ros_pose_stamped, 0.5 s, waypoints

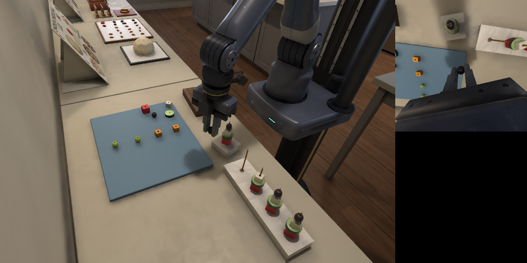R 439 116 143, 0 0 -100, -41 91 -1, 18. Base. Camera 714 554 590, -35 -66 -66, -90 43 5
pose: {position: {x: 0.4394, y: 0.1158, z: 0.1433}, orientation: {x: -0.211, y: 0.977, z: -0.002, w: 0.002}}
gripper: {position: 0.0183}
base: {forward: 0.0000, left: 0.0000, turn_left: 0.000}

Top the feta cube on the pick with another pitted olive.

pose: {position: {x: 0.3975, y: 0.2387, z: 0.1615}, orientation: {x: -0.247, y: 0.969, z: 0.001, w: 0.002}}
gripper: {position: 0.0158}
